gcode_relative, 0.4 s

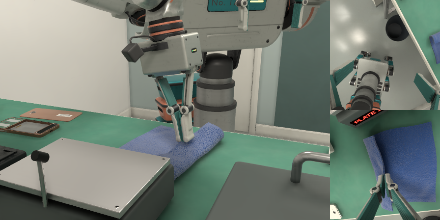R 565 -368 49, 16 12 -98, -79 -58 -20, 2. L 413 -72 214, 0 0 -100, 0 -100 0, 144. Camera 1103 -611 292, -89 34 -32, 36 93 -1

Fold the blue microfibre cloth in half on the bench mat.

T1 G91 G1 X-7.9 Y-5.8 Z0.2 A0.9 B-0.9 C0.0 S1.5
T2 G91 G1 X-0.1 Y-0.3 Z0.0
